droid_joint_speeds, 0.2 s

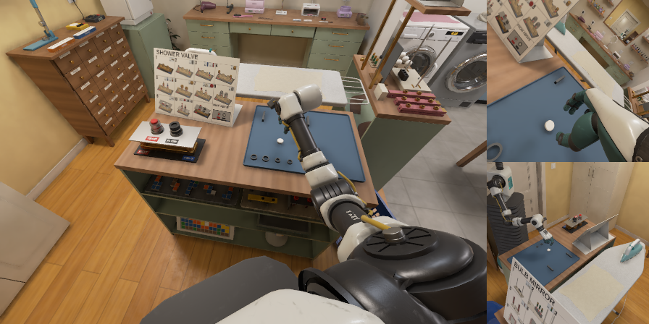R joints 30 29 83 17 -78 15, 565 -456 108, 0 0 -100, 94 -34 0, 44, tips 15 18 125, 23 76 126, 6 76 125, -10 40 66, -21 39 60. Torso joints 405. Base. Head -25 50. Camera 66 -37 643, 57 -27 -77, -42 -91 0

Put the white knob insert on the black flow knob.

[-0.14, -0.10, -0.25, -0.08, 0.38, -0.03, 0.54, 0.000, 0.000, 0.000, 0.000, 0.000, 0.000, 0.000, 0.000, 0.000, 0.000, 0.000, 0.000, 0.000, 0.000, 0.000, 0.000, 0.000, 0.000, 0.00, 0.00, 0.00]
